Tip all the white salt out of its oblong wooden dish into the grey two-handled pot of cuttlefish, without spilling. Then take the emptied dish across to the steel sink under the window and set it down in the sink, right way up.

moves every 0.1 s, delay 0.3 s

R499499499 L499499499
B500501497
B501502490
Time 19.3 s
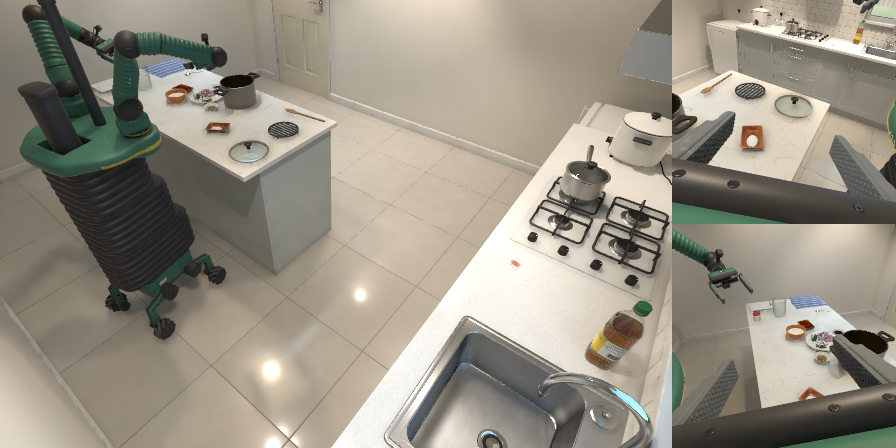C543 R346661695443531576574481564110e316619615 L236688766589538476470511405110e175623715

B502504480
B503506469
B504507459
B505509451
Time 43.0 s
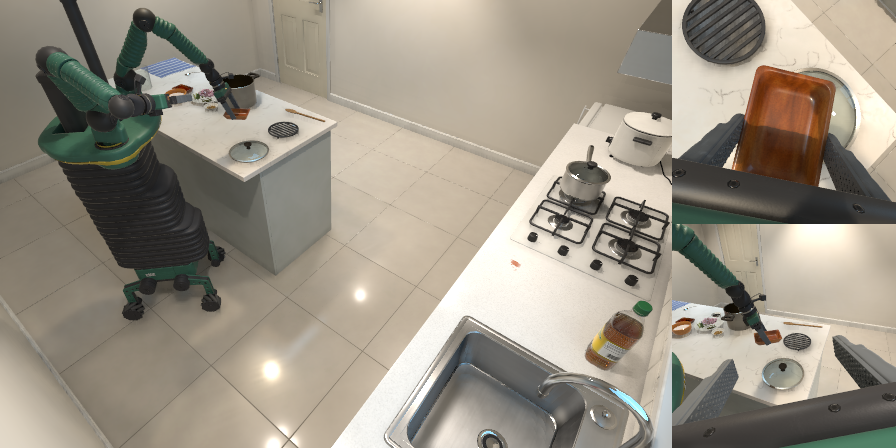C543 R355661595528532591595481477110e271619574 L373744726538592497493500400088e296624706

B544454475
B546453474
B547451474
B548450473
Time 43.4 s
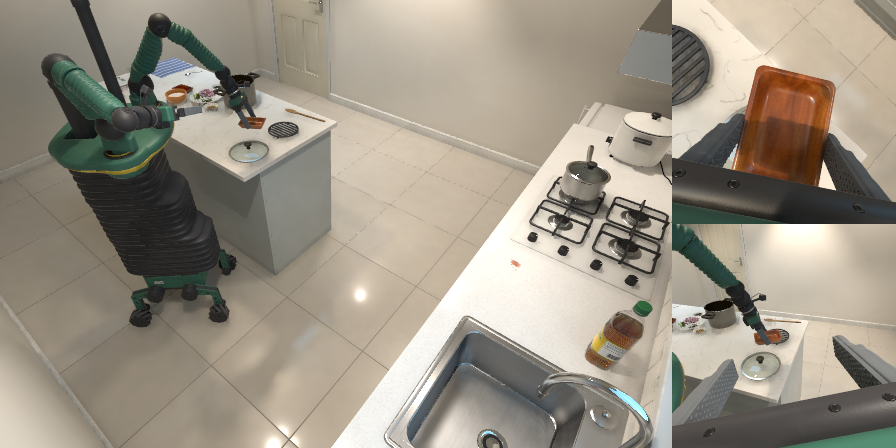C543 R371661571534532588594481470110e285619557 L398744701538592495487500401088e319624687

B549449473
B549449473
B548450473
B547451473
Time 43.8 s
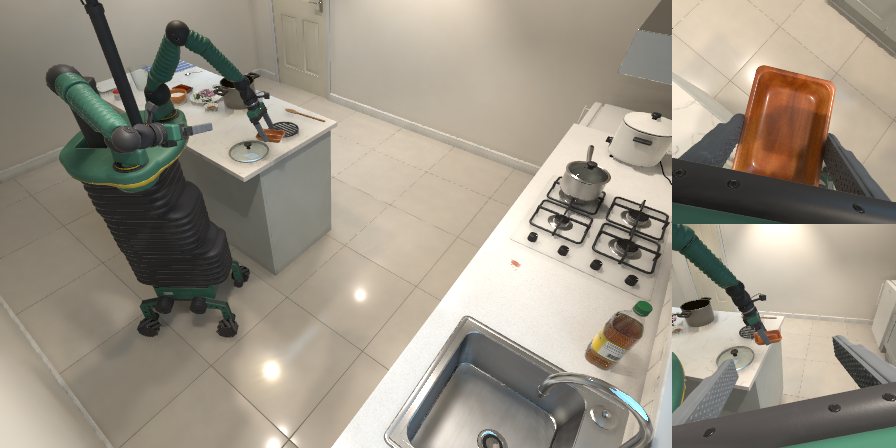C543 R390661537542532585591481462110e304619529 L428744664537593491477500403088e351623655

B546452474
B545454475
B543456476
B540458478
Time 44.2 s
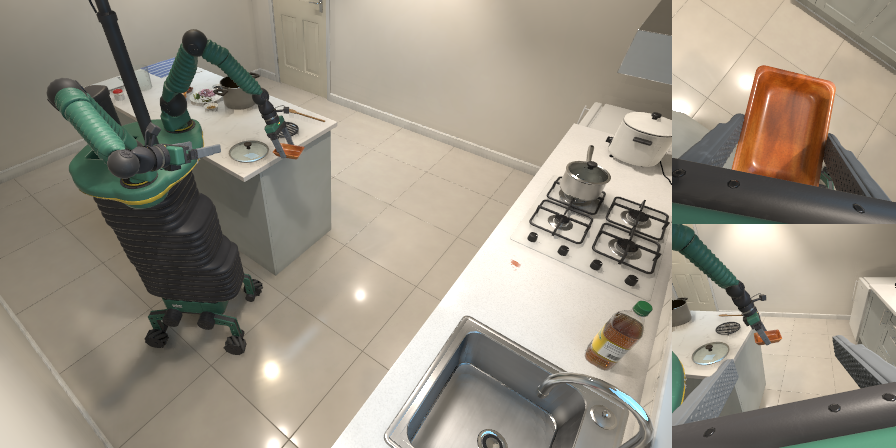C543 R402662510548531582587481455110e314619511 L449744633536593489470500405088e369623634

B537462480
B534466481
B530469483
B526473485
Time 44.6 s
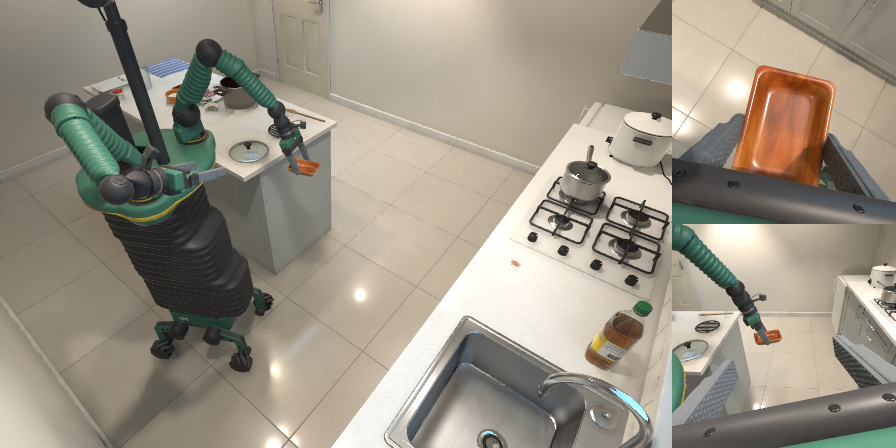C543 R412662481554531578584481449110e324619489 L468744601535593486463500407088e388623607

B522478488
B518482490
B513486493
B508491496
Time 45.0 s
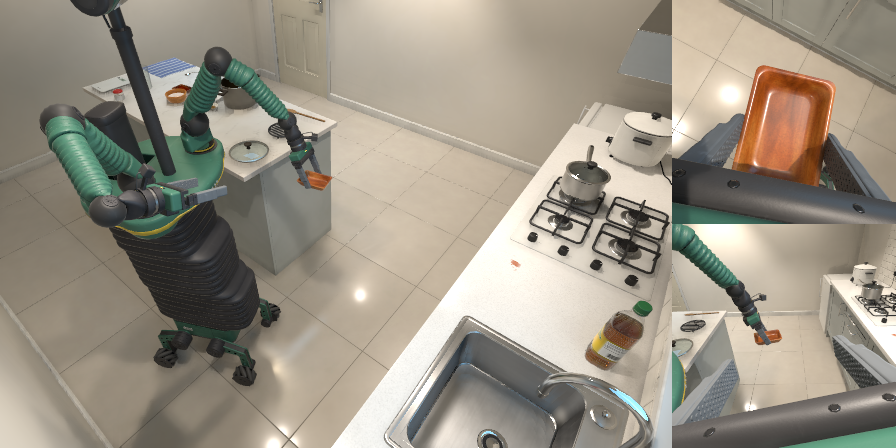C543 R418662460558531575581481445110e332619471 L481744577534593485458500409088e403623585

B504496498
B504499498
B508499497
B514497494
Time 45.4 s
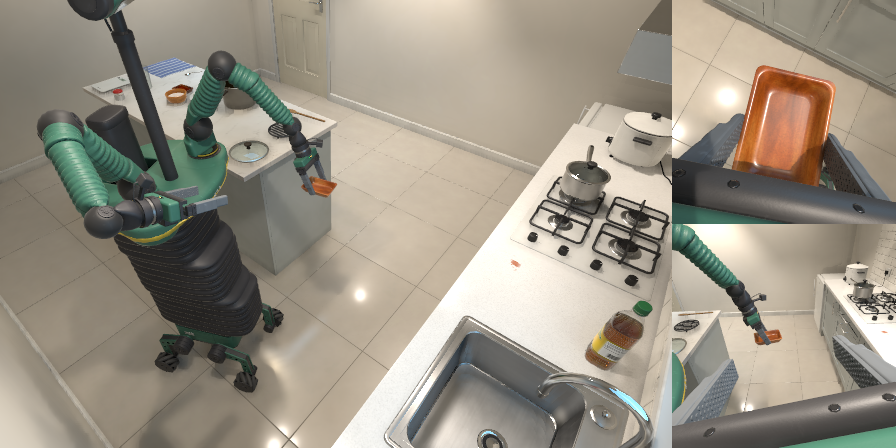C543 R419662454559531574580482443110e334619466 L484744569534593484457500410088e406623579

B520494491
B527492489
B533491487
B539490484
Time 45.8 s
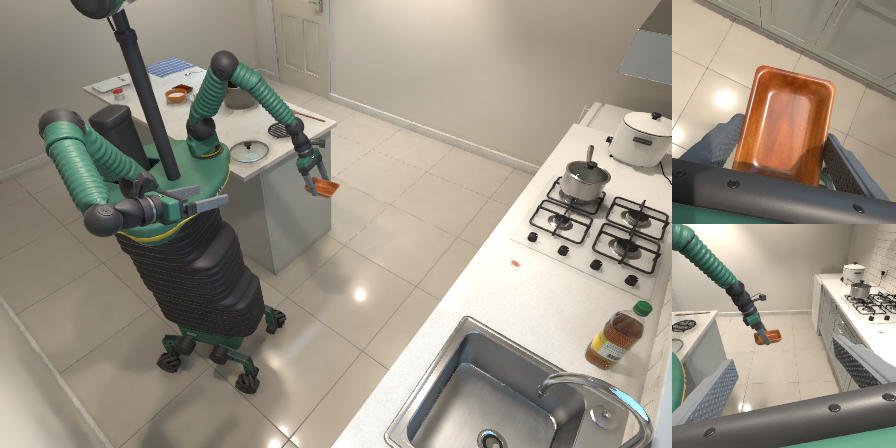C543 R422661452561532573579481442110e338619463 L489744566534592483455500411088e413624574

B544488482
B549487480
B553486478
B557484477
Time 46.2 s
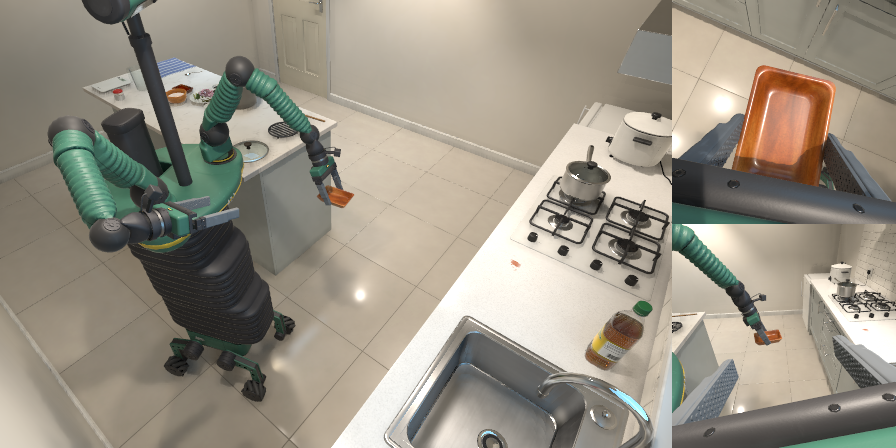C543 R433661438564531570576481438110e349619454 L505744549533592481451500413088e429624562

B561483475
B564482474
B565482473
B566481473
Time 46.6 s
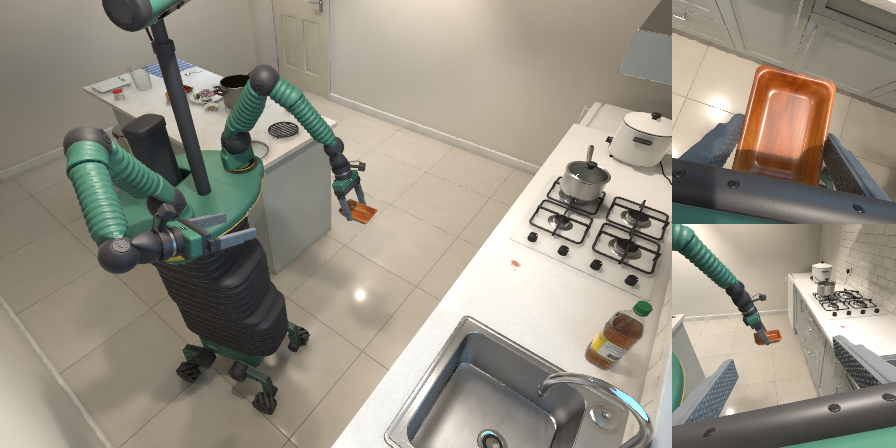C543 R446661422569532566572481434110e360619444 L524744528532592479446500416088e446624548

B568481472
B568481472
B567481472
B566481473
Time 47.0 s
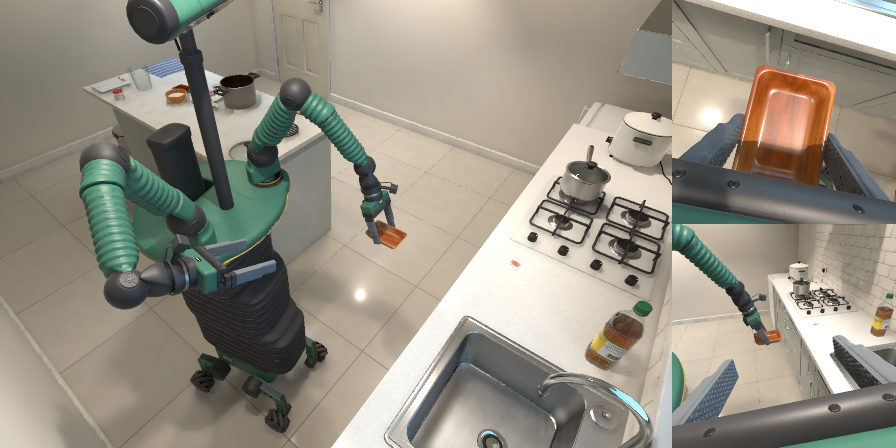C543 R462661394575531559566481427110e381619423 L551744492530592476438500422088e478624517

B565482474
L498498501 B563482474
B560483475
B556485477
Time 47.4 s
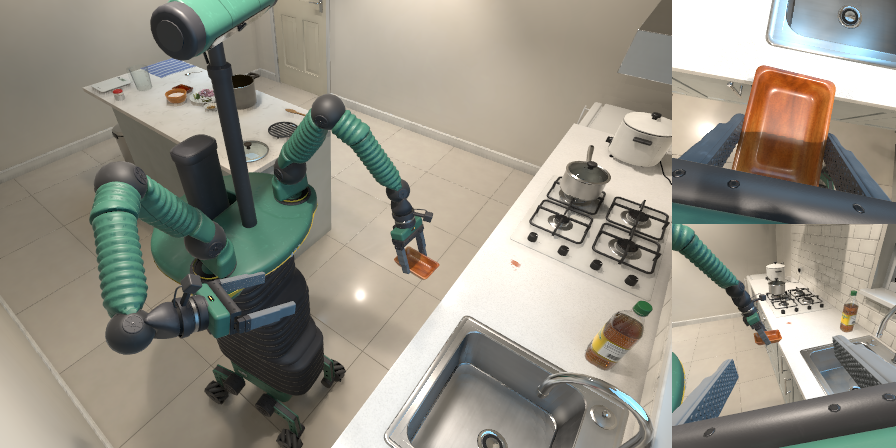C543 R474662371579532553560481422110e393619409 L570744462528593474432500426088e495623496

B552486479
B548487480
B543488482
B537490485
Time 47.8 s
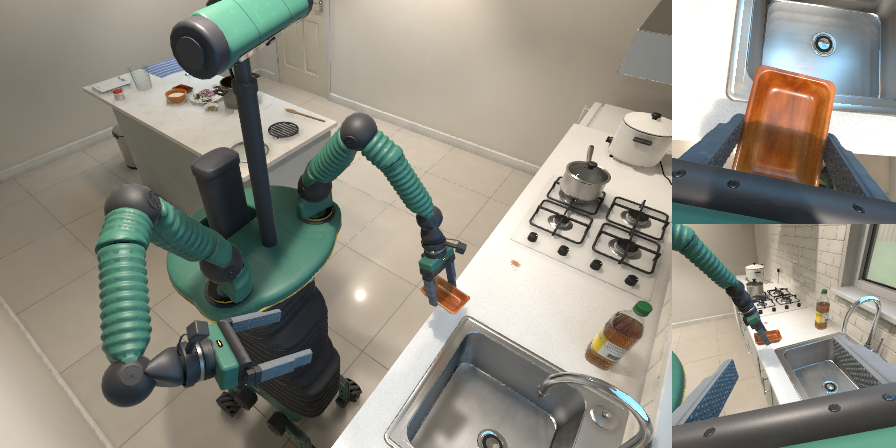C543 R483662347582531547554481418110e406619391 L586744431526593473427500432088e515623471

B531491487
B526493489
B520495492
B513497495
